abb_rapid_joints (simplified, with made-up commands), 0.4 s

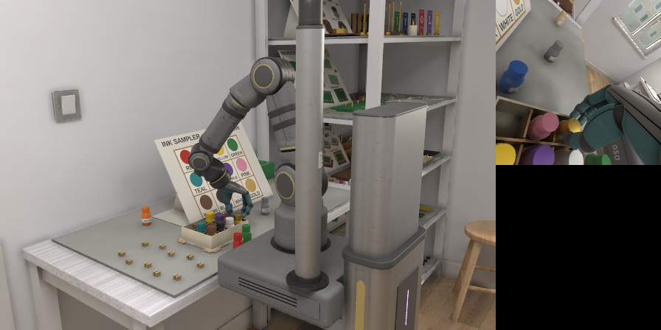R joints 13 13 19 130 -36 68 150, 324 -66 73, 1 0 -100, -50 -87 0, 20, tips 12 22 104, 18 55 105, 3 55 105. Torso joints 513. Base. Camera -536 922 559, 62 -75 -25, -77 -63 -2
MoveAbsJ [12.7,12.5,19.3,129.7,-35.8,67.7,149.7], v10, fine, tool0;
g_MoveTo 20.0;
Set_thumb [12.1,22.3,104.3];
Set_index [18.0,55.1,105.5];
Set_middle [3.0,54.8,105.0];
Set_torso [512.9];
Set_base [0.0,0.0,0.0];

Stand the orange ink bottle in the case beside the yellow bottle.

MoveAbsJ [11.9,8.8,20.6,127.9,-33.9,71.6,145.6], v50, fine, tool0;
g_MoveTo 34.7;
Set_thumb [13.0,15.0,104.4];
Set_index [18.0,62.8,105.6];
Set_middle [3.0,62.7,105.1];
Set_base [0.1,0.2,0.0];
